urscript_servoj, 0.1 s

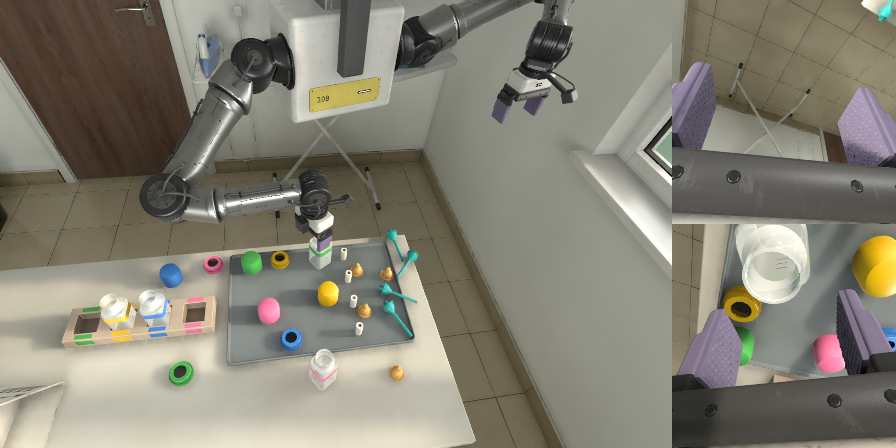R joints 48 50 -74 133 60 -95 -30, 338 -187 148, -1 0 -100, 95 30 -1, 72. L joints -16 116 26 130 115 -81 47, 355 346 429, 0 0 -100, 0 -100 0, 94. Torso joints 402. Base. Camera 932 -425 940, -58 30 -76, 40 92 5
servoj([0.8374, 0.8643, -1.2852, 2.3143, 1.0415, -1.6601, -0.5201]) # right
rq_move(60) # right
servoj([-0.2785, 2.0234, 0.4621, 2.2670, 2.0009, -1.4068, 0.8290]) # left
rq_move(0) # left
set_torso([0.402])
set_base([0.000, 0.000, 0.0000])

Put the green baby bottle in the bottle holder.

servoj([0.8355, 0.8637, -1.2857, 2.3126, 1.0391, -1.6584, -0.5193]) # right
set_base([0.000, 0.000, 0.0001])
